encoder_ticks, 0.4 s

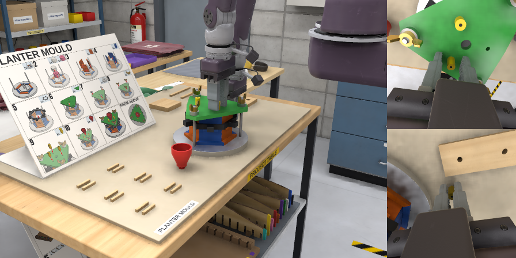R joints -7 61 27 82 0 11 6, 443 -144 34, 0 0 -100, 1 -100 0, 11. L joints -26 42 29 93 1 16 25, 401 24 131, 0 0 -100, -1 -100 0, 32. Torso joints 905. Base. Camera -88 901 467, 50 -78 -38, -84 -54 0
1972,2740,2352,2976,2052,2173,2115,11,1754,2523,2378,3109,2054,2228,2332,32,905,0,0,2048

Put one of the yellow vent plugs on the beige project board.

1973,2742,2352,2975,2055,2172,2112,0,1754,2525,2378,3107,2054,2227,2331,32,905,0,0,2048
